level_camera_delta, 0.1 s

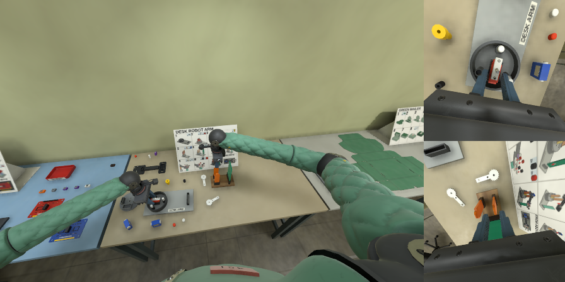R 29 679 517, 0 100 0, -10 0 99, 24. L -330 787 349, 22 98 1, 11 -1 -99, 30. Base. Camera 843, 0 69 72, 100 0 0

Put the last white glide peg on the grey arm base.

R500500500 L499473501500500500500 B500500500
